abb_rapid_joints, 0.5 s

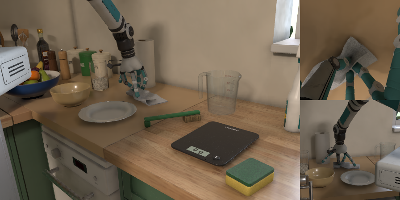R joints 27 64 68 -7 38 46, 679 -335 44, 11 -15 -98, 38 -91 18, 14, tips 0 -10 148, 112 -36 129, 7 8 147, -14 20 147, -111 -36 130. Torso joints 863. Camera -507 -408 390, 95 1 -32, -1 -100 -5
MoveAbsJ [26.8,64.5,68.0,-7.5,38.0,45.6], vmax, fine, tool0;
g_MoveTo 13.8;
Set_thumb [0.0,-9.9,147.8];
Set_index [112.0,-36.5,129.2];
Set_middle [7.3,7.6,147.1];
Set_ring [-14.0,19.7,147.1];
Set_little [-110.9,-36.1,129.7];
Set_torso [862.8];

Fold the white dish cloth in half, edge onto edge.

MoveAbsJ [27.8,66.6,63.6,2.1,47.5,51.6], vmax, fine, tool0;
g_MoveTo 0.0;
Set_thumb [0.0,-6.0,145.9];
Set_index [112.0,-35.8,129.3];
Set_middle [1.0,2.2,142.7];
Set_ring [-13.9,19.8,147.0];
Set_little [-111.2,-36.3,129.4];
